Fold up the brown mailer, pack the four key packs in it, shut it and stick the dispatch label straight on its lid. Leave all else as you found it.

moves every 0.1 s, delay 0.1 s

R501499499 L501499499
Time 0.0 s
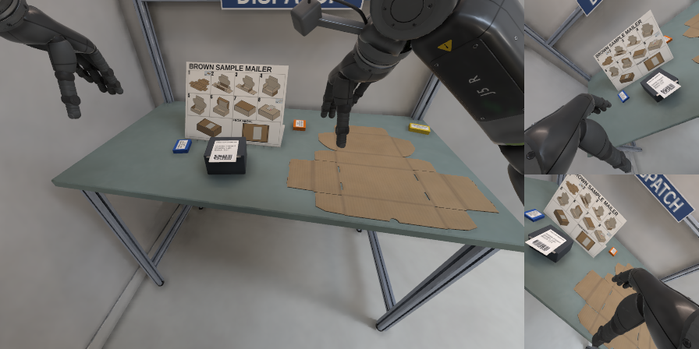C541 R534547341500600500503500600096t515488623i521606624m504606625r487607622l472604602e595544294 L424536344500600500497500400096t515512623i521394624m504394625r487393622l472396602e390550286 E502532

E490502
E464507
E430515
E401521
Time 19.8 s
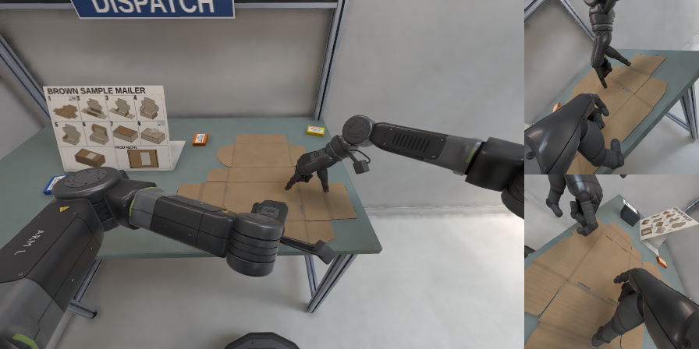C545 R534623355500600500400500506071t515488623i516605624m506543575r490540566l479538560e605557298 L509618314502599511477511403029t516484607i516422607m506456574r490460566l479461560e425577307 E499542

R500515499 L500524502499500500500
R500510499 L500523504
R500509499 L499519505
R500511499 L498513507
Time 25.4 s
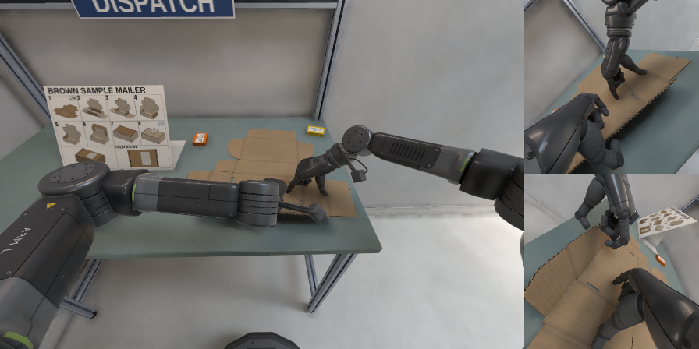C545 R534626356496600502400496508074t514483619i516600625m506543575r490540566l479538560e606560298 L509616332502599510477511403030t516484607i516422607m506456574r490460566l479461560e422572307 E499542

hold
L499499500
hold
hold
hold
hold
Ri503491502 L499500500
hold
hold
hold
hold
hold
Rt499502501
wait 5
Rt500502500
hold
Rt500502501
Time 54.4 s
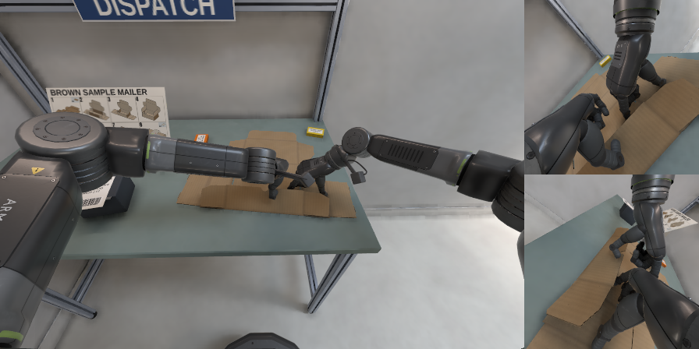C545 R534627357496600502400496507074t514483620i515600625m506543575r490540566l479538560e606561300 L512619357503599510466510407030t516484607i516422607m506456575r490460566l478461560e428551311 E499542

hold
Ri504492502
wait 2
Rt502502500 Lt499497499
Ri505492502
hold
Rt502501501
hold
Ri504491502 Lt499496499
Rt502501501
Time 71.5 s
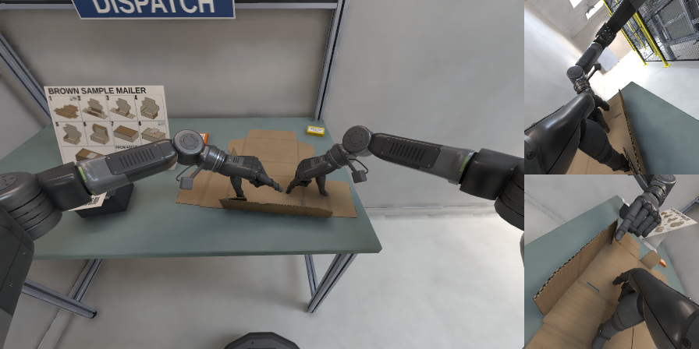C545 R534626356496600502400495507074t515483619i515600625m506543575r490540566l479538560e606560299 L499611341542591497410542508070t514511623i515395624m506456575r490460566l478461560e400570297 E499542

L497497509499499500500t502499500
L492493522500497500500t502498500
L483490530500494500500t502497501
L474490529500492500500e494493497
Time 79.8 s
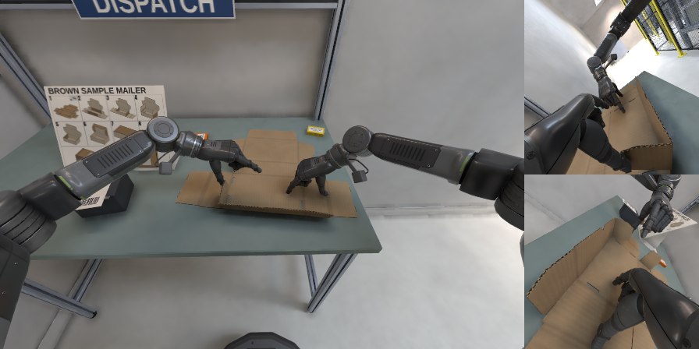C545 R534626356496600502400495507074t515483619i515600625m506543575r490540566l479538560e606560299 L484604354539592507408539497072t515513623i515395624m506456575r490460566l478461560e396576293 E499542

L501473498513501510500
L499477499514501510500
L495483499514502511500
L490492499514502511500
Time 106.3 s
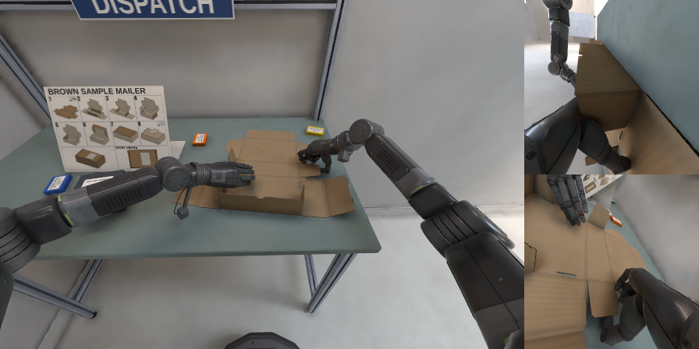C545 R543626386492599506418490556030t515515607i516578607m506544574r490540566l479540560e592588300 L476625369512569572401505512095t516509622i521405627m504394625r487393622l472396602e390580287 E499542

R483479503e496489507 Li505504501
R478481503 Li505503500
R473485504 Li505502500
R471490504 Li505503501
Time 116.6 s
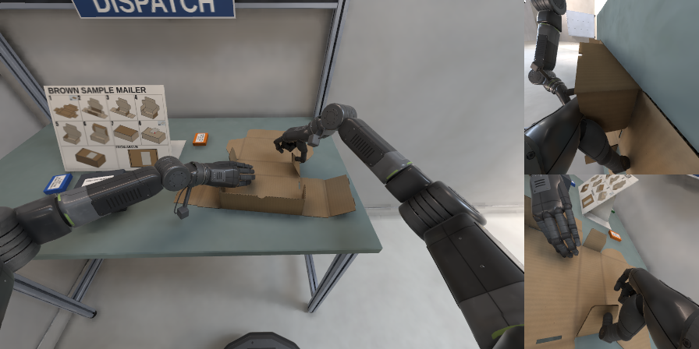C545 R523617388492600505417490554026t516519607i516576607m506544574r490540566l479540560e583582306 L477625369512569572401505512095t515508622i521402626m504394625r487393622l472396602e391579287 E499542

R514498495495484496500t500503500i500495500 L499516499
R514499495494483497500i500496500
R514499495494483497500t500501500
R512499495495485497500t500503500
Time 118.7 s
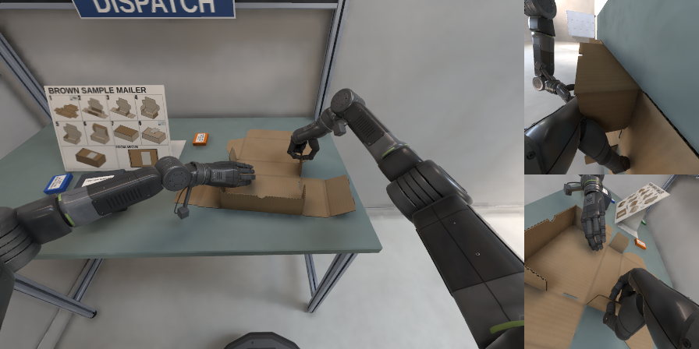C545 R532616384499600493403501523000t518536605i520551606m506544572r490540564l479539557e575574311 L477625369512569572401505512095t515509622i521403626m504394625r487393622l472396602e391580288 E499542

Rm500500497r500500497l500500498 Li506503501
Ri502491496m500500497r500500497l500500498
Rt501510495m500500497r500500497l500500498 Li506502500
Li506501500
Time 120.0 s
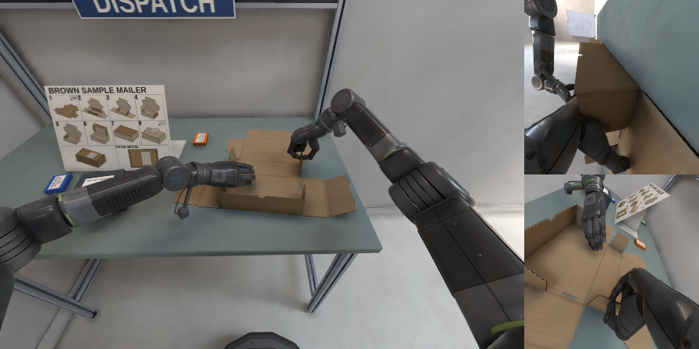C545 R532615384500600496403501523000t517536606i519550607m506545563r490542556l478542551e576574311 L477625369512569572401505512095t515508622i521402626m504394625r487393622l472396602e392580288 E499542

R500496489516500498500 Li506505501
R499496488518500498500
R498497487519500498500e533513479
R498498486519500498500 Li506505501
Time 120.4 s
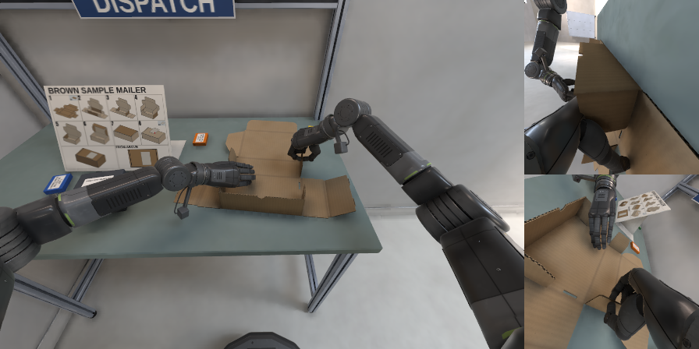C545 R532614381503598520403498523000t517536606i519551607m506545563r490542556l478542551e589582304 L477625369512569572401505512095t515509622i521403626m504394625r487393622l472396602e391580287 E499542

R498498486519500498500 Li506506501
R498499486518500499500t502511495i502489493r500501500 Li505507502
R498499486517499499500
R497501486515499499500
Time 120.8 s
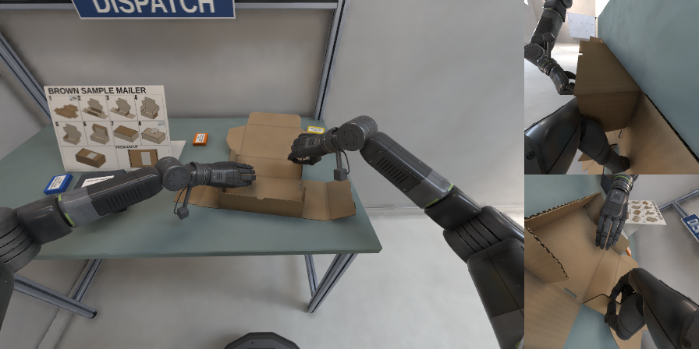C545 R531613376505589546403494522000t517537606i519551608m506545563r490543556l478542551e601587295 L477625368513569571401505513095t514508622i521402626m504394625r487393622l472396602e391580287 E499542

R497503485513500499500
R497505484509500499500
R497507483505500499500
R497510484t503510495i502489491
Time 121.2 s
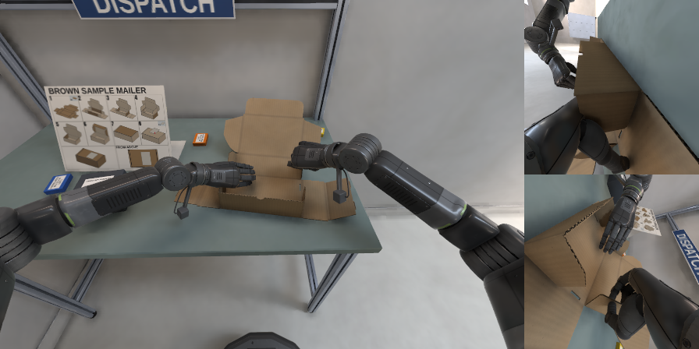C545 R531613371506579561403492521000t516537606i520551608m506545563r490543556l478542551e607590288 L477625369513569571401505513095t514508622i521402626m504394625r487393622l472396602e391580288 E499542

R498512485 Li505506501
R499513487
R499514489
R499513492 Li505505501
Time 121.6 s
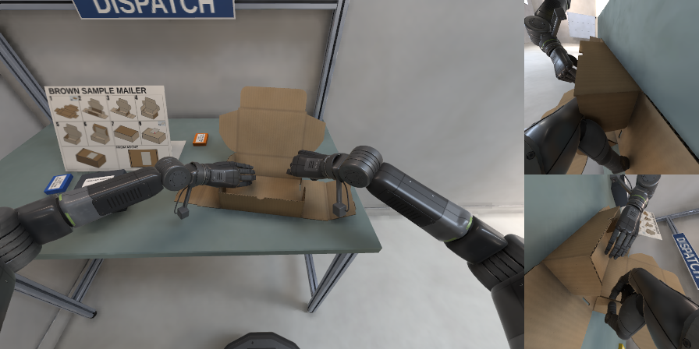C545 R530616364506579562403491521000t516537606i519551608m506545562r490543556l478542551e610593284 L477625369513569571401505513095t514508622i521402626m504394625r487393622l472396602e391580288 E499542

R499512494
R500511497 Li505506501
hold
hold
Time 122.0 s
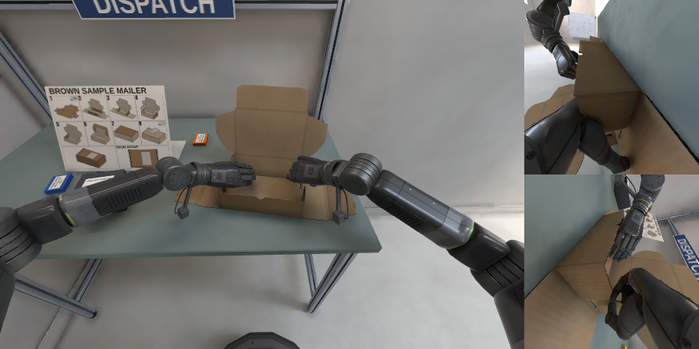C545 R530618363506578562403491521000t515537606i519551608m507545561r490543556l478542551e610594283 L477625369513569571401505513095t514508622i521402626m504394625r487393622l472396602e391580288 E499542

hold
Li504507502
hold
Rt505510495
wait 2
Li505506501
Li505505501
hold
Li505506501
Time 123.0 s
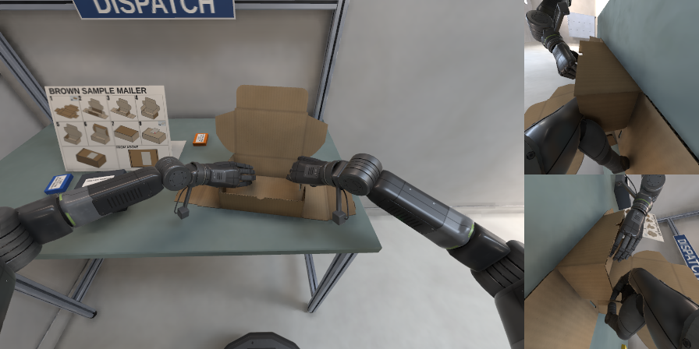C545 R530618362506578562402491521000t516537606i519551607m507545561r490543556l478542551e610594283 L477625369513569571401505513095t514508622i521402626m504394625r487393622l472396602e391580288 E499542

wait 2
Li505507502
Li504508502
Li505507501
Li505505501
hold
Li505507502
Li505506501
Rt506511495 Li505505501
Li505504501
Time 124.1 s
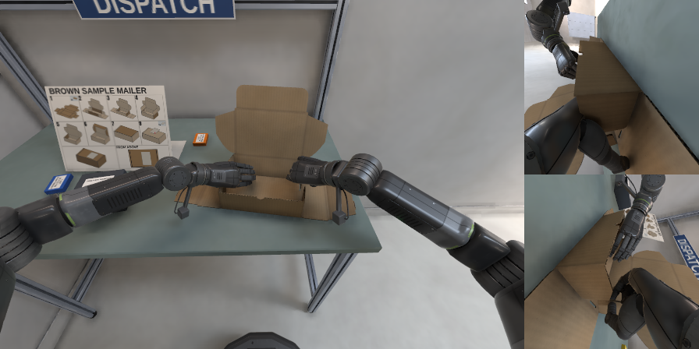C545 R530618362506578562402491520000t516537606i519551607m507545561r490543556l478542551e610594283 L477625369513569571401505512095t514508622i521402626m504394625r487393622l472396602e391580288 E499542

Li505506501
Li505505501
hold
Li505504501
Li505505501
hold
hold
hold
Li505506501
hold
hold
Li505507502
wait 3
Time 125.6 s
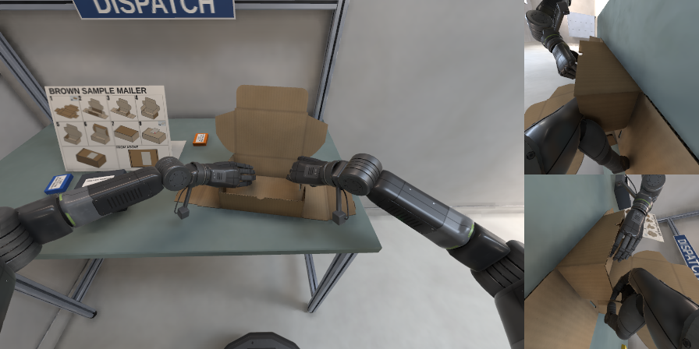C545 R530618362506578562402492520000t516537606i519551607m507545561r490543556l478542551e610594283 L477625369512569571401505512095t514508622i521402626m504394625r487393622l472396602e391580288 E499542

Li505508502
hold
Li505506501
hold
Rt506512494i503487490 Li505505501
Rt506515492i504485488 Li505506501
R500507502t506516492
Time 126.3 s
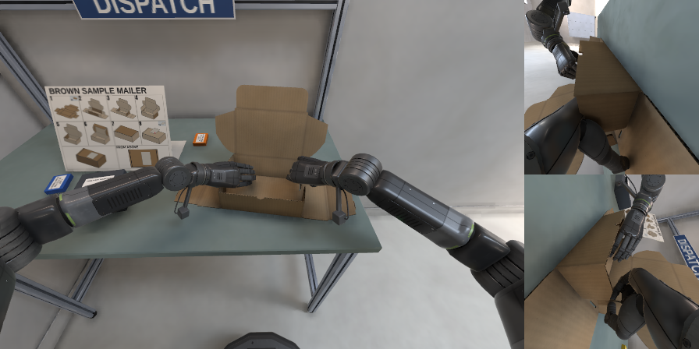C545 R530618362506578562402491520000t517537606i519550607m507545561r490543556l478542551e610594283 L477625369512569571401505512095t514508622i521402626m504394625r487393622l472396602e391580288 E499542

R500508501
R500510500 Li505508502
R500512499
R500513499
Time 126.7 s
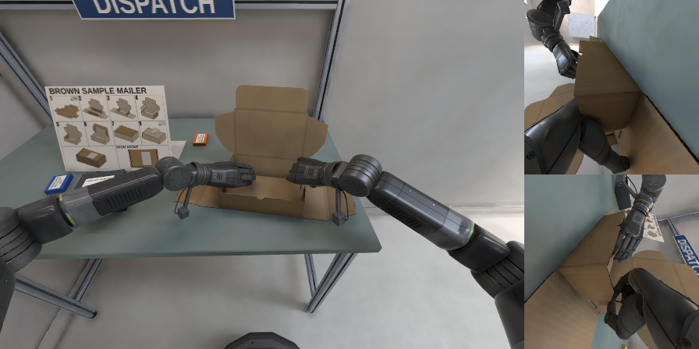C545 R530618362506578562402491520000t516537606i519550608m507545561r490543556l478542551e610594283 L477625369512569571401505512095t514508622i521402626m504394625r487393622l472396602e391580288 E499542

R500514500498500500500 Li505506501
R500514500 Li505505501
R501513501
Li505504501
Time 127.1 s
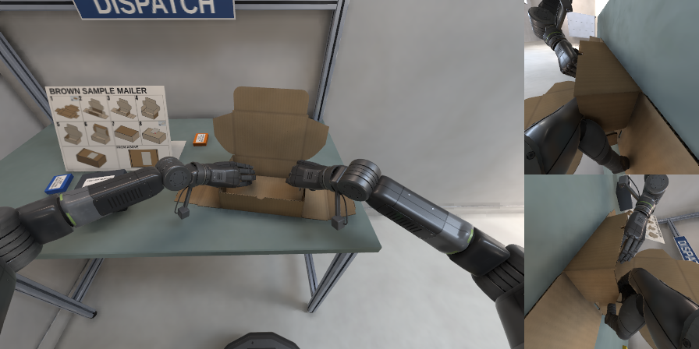C545 R529620361506577563402491520000t516536607i519550607m507546560r490543556l478542551e611595282 L477625369512569571401505512095t514508622i521402626m504394625r487393622l472396602e392580289 E499542

hold
Li505506501
hold
Li505504501
Rt508517491 Li505505501
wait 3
Li505506501
hold
Li505507502
hold
hold
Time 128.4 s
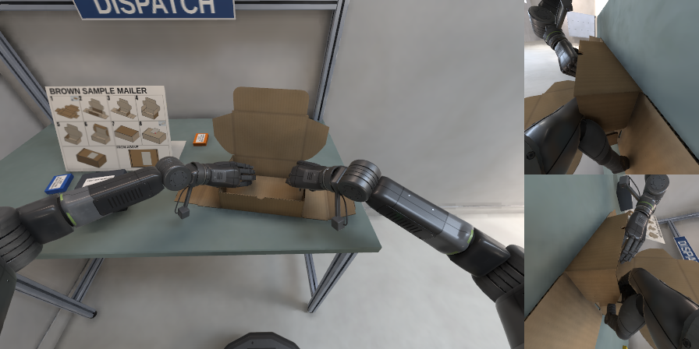C545 R529620361506577563402491520000t516536607i519550607m507546560r490543556l478542551e611596282 L477625369512569571401505512095t514508622i521402626m504394625r487393622l472396602e392580289 E499542

Li505508501
Li505507501
hold
Li505509502
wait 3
Li505508502
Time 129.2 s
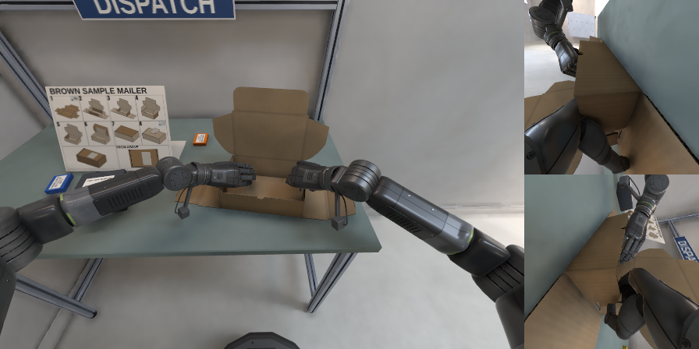C545 R529620361506577563402491520000t516536607i519550607m507546560r490543556l478542551e611596282 L477625369512569571401505512095t514509622i521402626m504394625r487393622l472396602e392580289 E499542

hold
Li505506501
Li505505501
hold
hold
Li505505501
Rt508517490 Li505504501
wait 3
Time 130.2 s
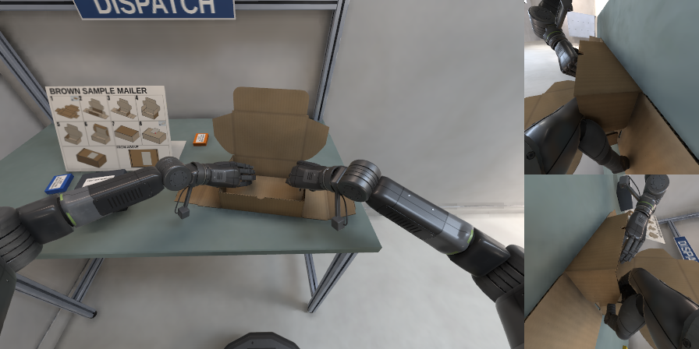C545 R529620361506577563402491520000t517536607i519550607m507546560r490543556l478542551e611596282 L477625369512569571401505512095t514508622i521402626m504394625r487393622l472396602e392580289 E499542

Li505503500
hold
Li505504501
Li505506502
Li505507502
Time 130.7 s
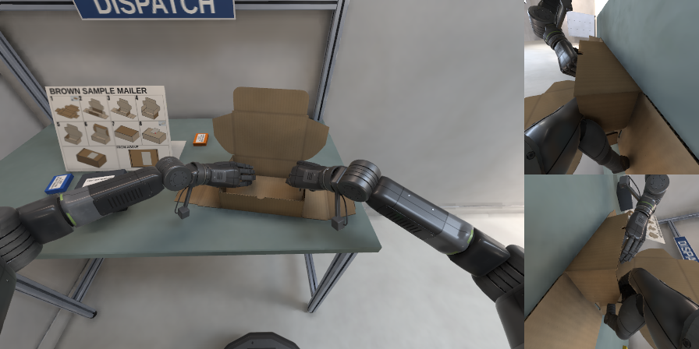C545 R529620361506577563402491520000t517536607i519550607m507546560r490543556l478542551e611596282 L477625369512569571401505512095t514508622i521401626m504394625r487393622l472396602e392580289 E499542

hold
Li505505501
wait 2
Li506504501
hold
R501511503 L497513501500500503500
R501513503 L495505501501501503500
R501514503 L493500502503502502500t501492503i502507501m500505500r500505500l500503502
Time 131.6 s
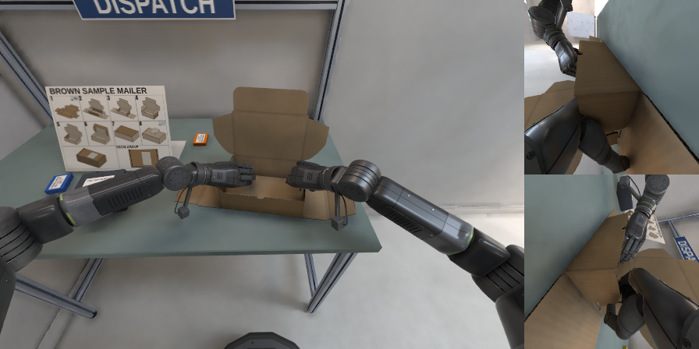C545 R529620361506577563402491520000t517536607i519550607m507546559r490543556l478542551e611596282 L477625369512569571401504512095t515508622i521401626m504394625r487393622l472396602e392580289 E499542

R502515503t503518489i503486490 L492498503504502501500t499493502i500510500m500511500r500511500l500508504e494495496
R502515503 L492498504504501501500t498495501i498510499m500512500r500512500l500509505
L493498503t499499500i499507499m500512500r500511500l500508504
L496500501i500509499m500512500r500512500l500508503
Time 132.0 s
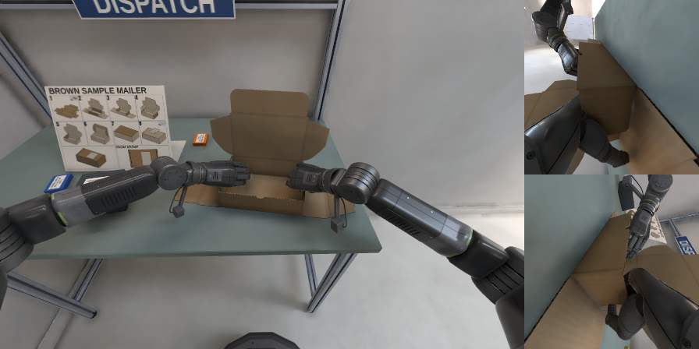C545 R529622360506578563402492520000t514536607i520549608m507545559r490543556l478542551e611596280 L474623369512566574401503514077t516502624i521413625m504407625r487407622l472405607e389578286 E499542

Li500512500m500512500r500512500l500511502
Li500510500m500512500r500512500l500511501
Li500505500m500510500r500510500l500511500
Li500502500m500505500r500505500l500504500
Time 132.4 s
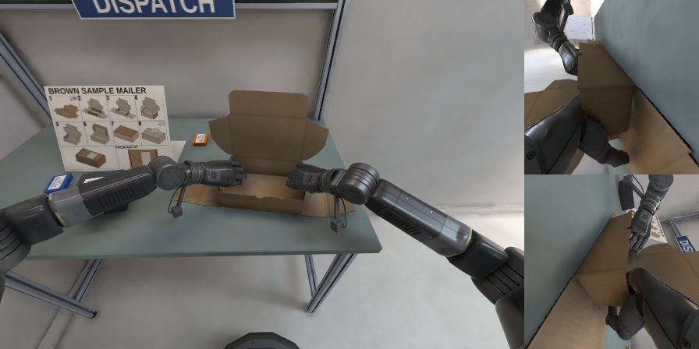C545 R529623360506578563402491520000t514536607i520549608m507545559r490543556l478542551e610596280 L473623369512566574401502514064t516502624i521424625m504421625r487420622l472418609e389578286 E499542

Lt499495501i500502500m500499500r500506500l500506500
Lt500487501i500505499m500500499
Lt500480500i500509498m500502499
Lt500481499i499508498m500504499
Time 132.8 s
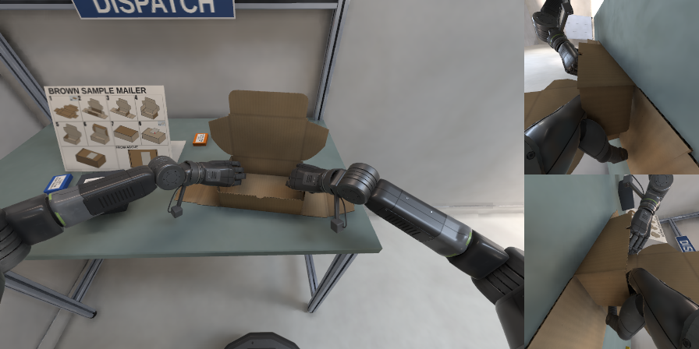C545 R529623360506578563402491520000t514536607i520549608m507545559r490543556l478542551e611596280 L473623369512566574401502514053t515494625i521429625m504424625r487427622l472425609e389578286 E499542

Lt500487499i499506499
Lt501485499i500506499m500504500
Rt507518489i503487489 Lt501488499i500505499m500503500
Lt501479493i500517497m500516498r500505500l500505500
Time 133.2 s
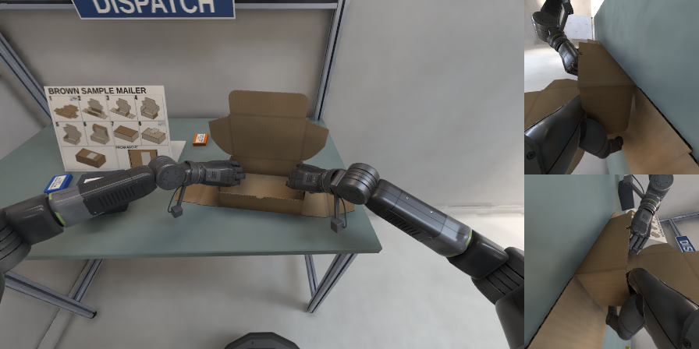C545 R529623360506578563402491520000t514536607i520549608m507545559r490543556l478542551e610596280 L473623370512566574401502514026t516475624i521438623m504428624r487428622l472426609e389578286 E499542

Lt501481493i500517497m500516498r500510500l500511500
Lt501486494i499514497m500514498r500515500l501515500
Lt501489496i499512497m500509499r500516500l501516500
Lt501488496i499512497m500507500r500512500l501512500
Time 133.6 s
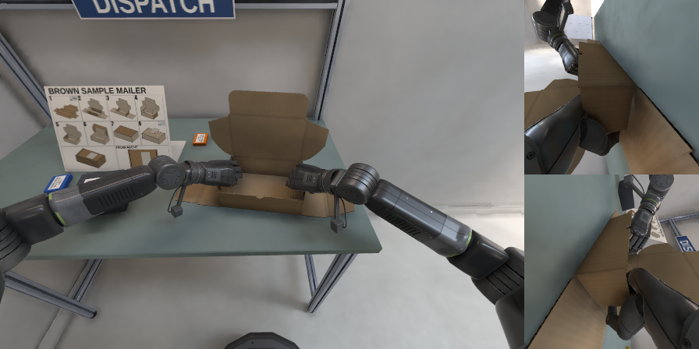C545 R529623360506578563402491520000t514536607i520549608m507545559r490543556l478542551e610596280 L473623370512566574401502514000t517463620i520449623m504446622r487441622l472439610e389578286 E499542

Lt501486495i499514496m501506500r500509499l500508500
Lt501482493i499515495m501506499r500506499l500505499
Lt502480492i500515494m500506499r501505498
Lt503478492i501515494
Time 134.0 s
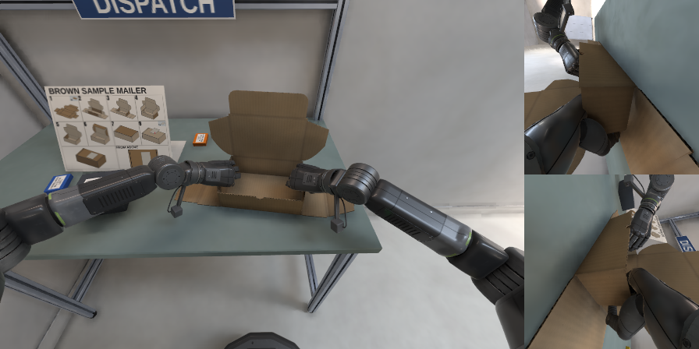C545 R529623360506578563402491520000t514536607i519549608m507545559r490543556l478542551e610596280 L473623369512566574401502514000t516465622i518453624m505451623r487450622l472450609e389578286 E499542

Lt503477491
R501506501 L499505501
R501507501t508518489 L499508501
R501508501 L499510500
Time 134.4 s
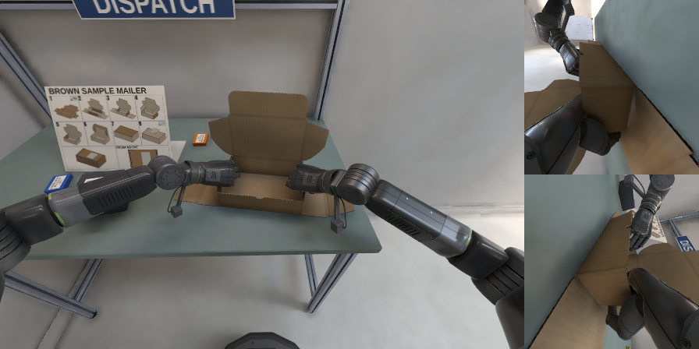C545 R529623360506578563402491520000t514536607i520549608m507545559r490543556l478542551e611596280 L473623369512566574401502514000t517466623i522454624m504452624r487451622l472450609e389578286 E499542

L499512500t502478491m501504498r500502499
L499514500501501500500
L499516500i497514493m501505497r501504498
L499517500
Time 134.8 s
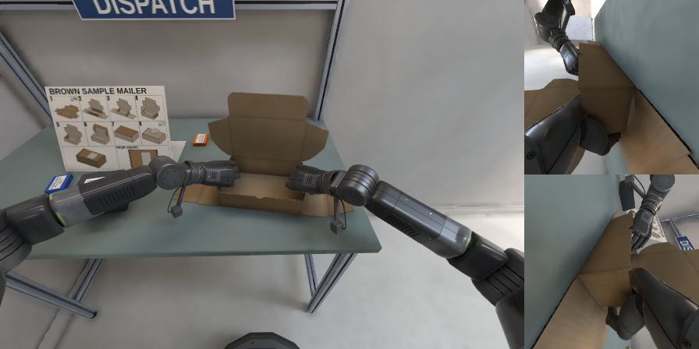C545 R529624360506578563402491520000t514536607i519549608m507545559r490543556l478542551e610597280 L473623370512567574401502515000t517466623i522454624m504452624r487451622l472450609e389578287 E499542

L499517500
hold
hold
R500501502500500500500
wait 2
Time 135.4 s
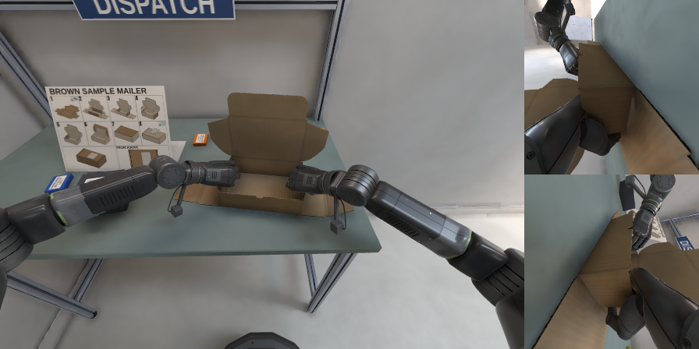C545 R529624360506577563402491520000t514536607i519549608m507545559r490543556l478542551e611597280 L473624370512567573401502515000t516466623i521454624m505453623r488452621l472451609e389578287 E499542

hold
Rt507515491i502489491m500500502
Rt503506497i501496497m500500501
Rt500499500i500501500
R499501502t500499500
Rt500498500i499502501
Rt500498500i499503501
Rt501495500i499507500m500498503r500499502l500499501
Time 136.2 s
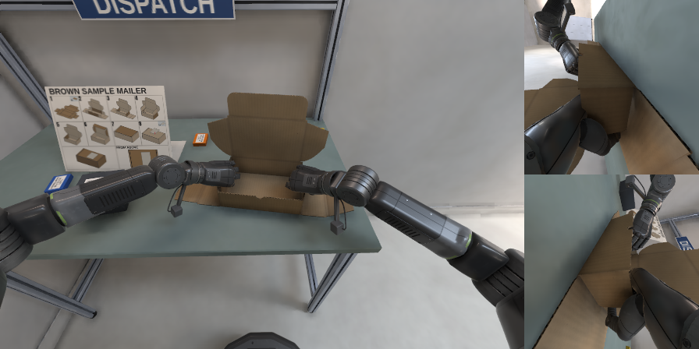C545 R529624360506577563402491520000t513534608i519551609m507546559r490543556l478542551e610597280 L473624370512567573401502515000t516466623i521454624m505453623r488452621l472451609e389578287 E499542

Rt502492499i498513500m500499505r500498504l500498504
Rt502488498i498516499m499498510r500499503l501498506
Ri498515499m499499510r500499506l500500504
Ri499509499m499501515l500500503
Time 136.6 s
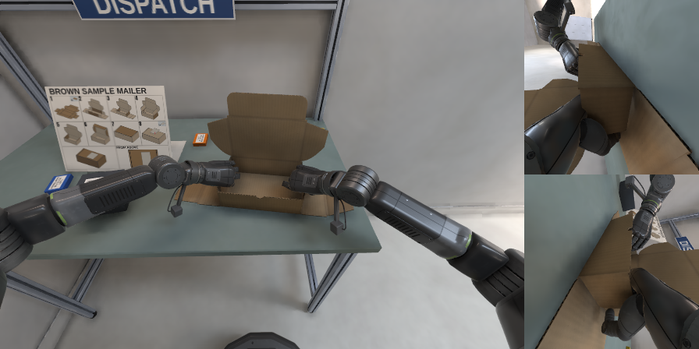C545 R529623360506577563402491520017t515523606i517567608m506543566r490541560l478540556e610597280 L473624370512567573401502515000t516466623i521454624m505453623r488452621l472451609e389578287 E499542

Rt501499500m500502512r500499505
R500500503499500500500t501499501i500503500m500502510r500500502
R499491500498500500500t500496501i499505500m500501505r500500502l501500501
R499482495498500500500m500499497l501499502
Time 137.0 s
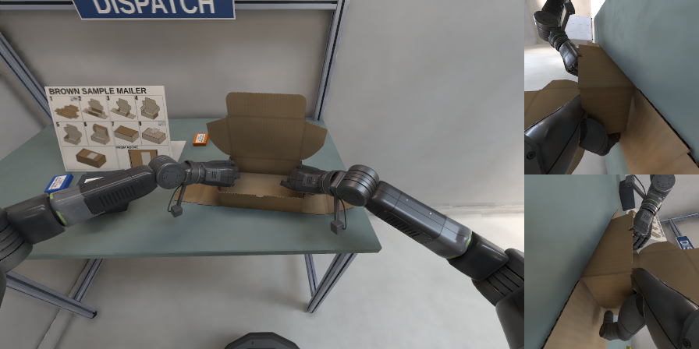C545 R529623360506578562402492520024t516520607i517574608m506545580r490540565l478540558e610597280 L473624370512567573401502514000t516466623i521454624m505453623r488452621l472451609e389578287 E499542

R499474493m500499494
R499472492i500501500m500499494
R504471493
R510473493498500500500
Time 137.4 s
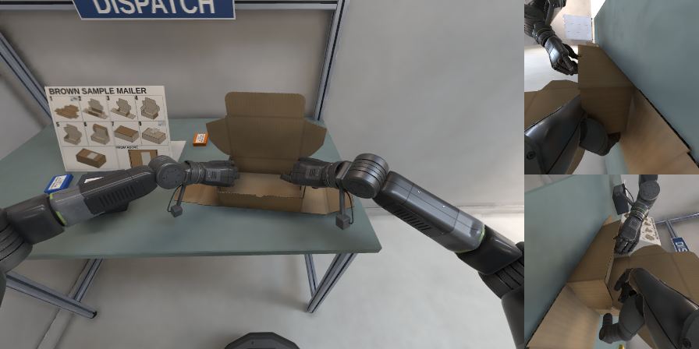C545 R529612356506578562402492520029t516516607i516578608m506544575r490540566l479539559e612593282 L473624370512567573401502514000t516466623i521454624m505453623r488453621l472451609e389578287 E499542

R517483496493499501500
R523494500487497502500
R527500502483496503500
R527500503482496504500
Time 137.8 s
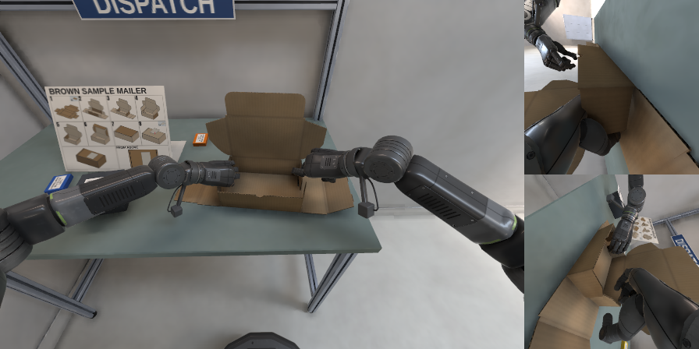C545 R537607354503586551402492519029t516516607i516578608m506544574r490540566l479539559e617586280 L473624370512567573401502514000t516466623i521454624m505453623r488453621l472451609e389578287 E499542

R527500503482497504500
R526500502483497503500
R526501502483496503500
R524502503483496503500
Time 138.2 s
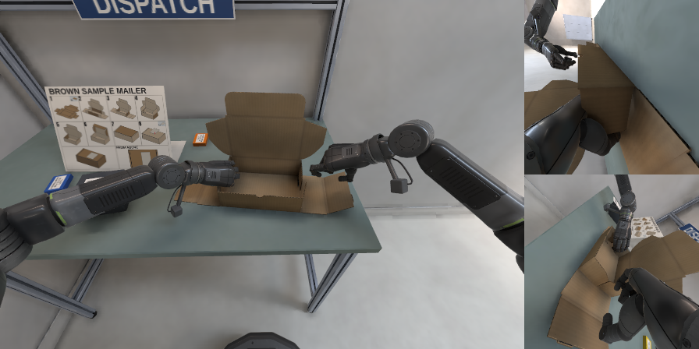C545 R549607354496596528402492515029t516516607i516578608m506544574r490540566l479539559e619582280 L473624370512567573401502514000t516466623i521454624m505453623r488453621l472451609e389578287 E499542

R523504503482496504500
R520509503483496503500
R519519502488497502500
R519530500494499501500
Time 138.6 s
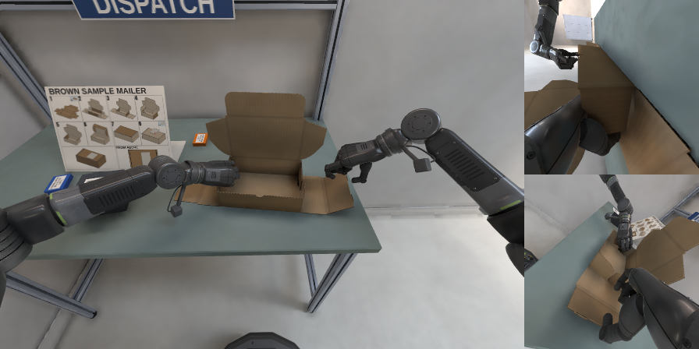C545 R558610353490599504401490512029t516516607i516578608m506544574r490540566l479539559e616581283 L473624370512567573401502514000t516466623i521454624m505453623r488453621l472451609e389578287 E499542

R516535499
R510533500
R501528502
R494525502e497506500
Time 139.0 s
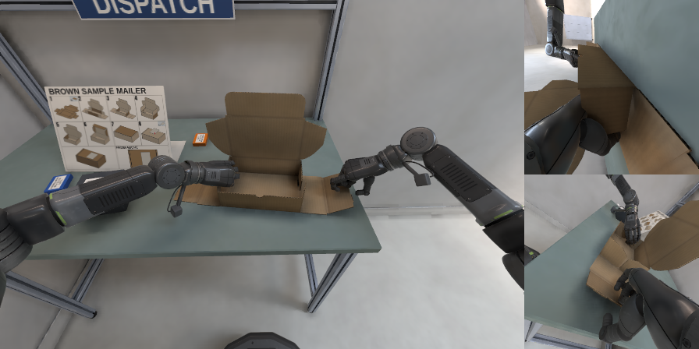C545 R564624353489599501401489512029t516516607i516578608m506544574r490540566l479539559e616585281 L473624370512567573401502514000t516466623i521454624m505453623r488453621l472451609e389578287 E499542

R489516503
R487506503
R487502503
R489500502
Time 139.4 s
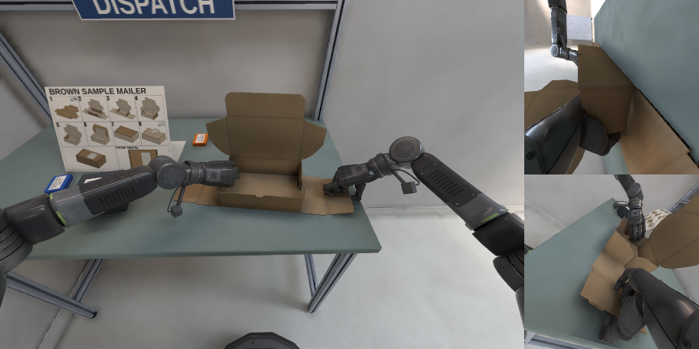C545 R559629353489599501401489512029t516516607i516578607m506544574r490540566l479539559e614588282 L473624370512567573401502514000t516466623i521454624m505453623r488453621l472451609e389578287 E499542

R489484503500500502500
R488464503501500505500
R484455504501500508500
R479457504501500511500
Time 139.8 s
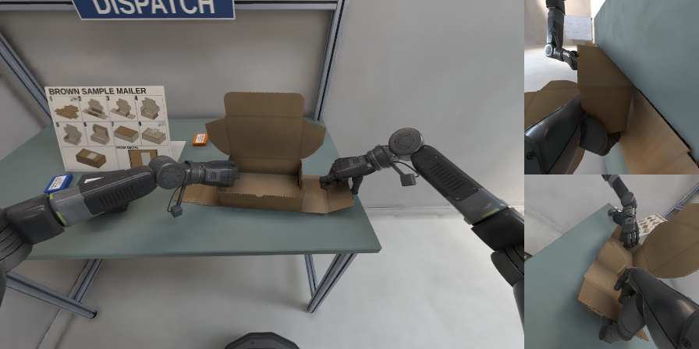C545 R555620354485599502402485512029t516516607i516578607m506544574r490540566l479539559e614587283 L473624370512567573401502514000t516466623i521454624m505453623r488453621l472451609e389578287 E499542

R473461505501500513500
R471466505501500514500t499498502i499502502
R470468505502500513500t499491510i499505508e493500508
R471470505502500512500t499494507i499502503
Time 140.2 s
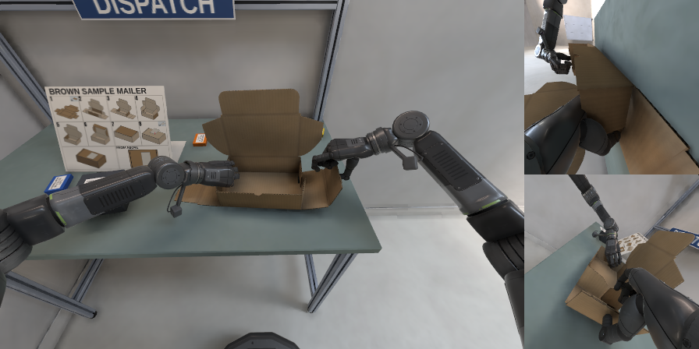C545 R543603355467594504406466511032t516514609i515579609m506544574r490540566l479539559e612586286 L473624370512567573401502515000t516466623i521454624m505453623r488454620l472451609e389578286 E499542

R472478505501500510500t498492508i500506508
R471489505500500507500t498497506i500505508
R471496506t498498507i500507511
R471499506500500501500i500503504
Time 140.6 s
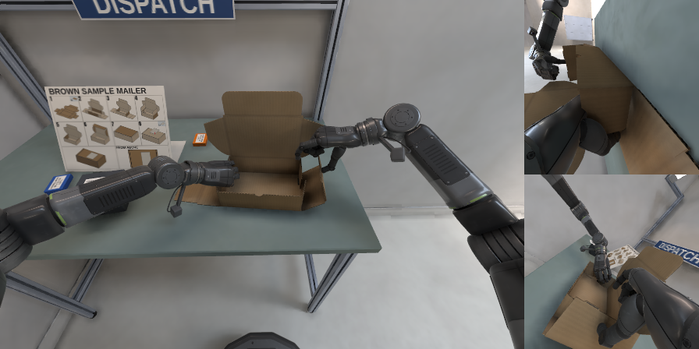C545 R530595357455589505411455511049t515502621i515588622m506544574r490540566l479539559e606587291 L473624370512567573401502515000t516466623i521454624m505453623r488453621l472451609e389578287 E499542

R471499506t499501504i501504503
R471499505t495499502i501508501
R471502505500500498500t499493501i500510501
R472505505500500496500t500491500i500509500e486496512
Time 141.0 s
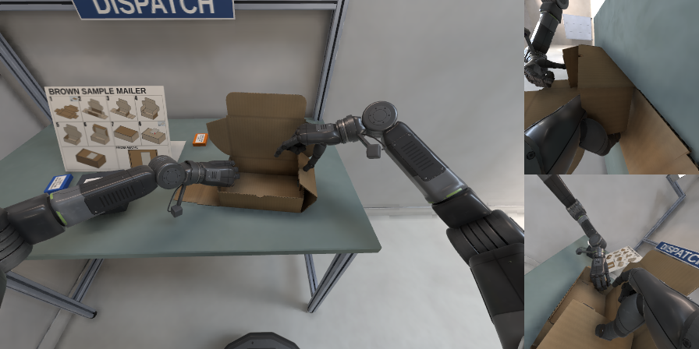C545 R519594358456589505411455511055t514500625i515596625m506544574r490540566l479539559e601587295 L473624370512567573401502514000t516466623i521454624m505453623r488453621l472451609e389578287 E499542

R476507505499500495500t502492499i500508499e487494512
R480508505499500494500t501494498
R484510504499500494500
R487511503500500495500t500497499
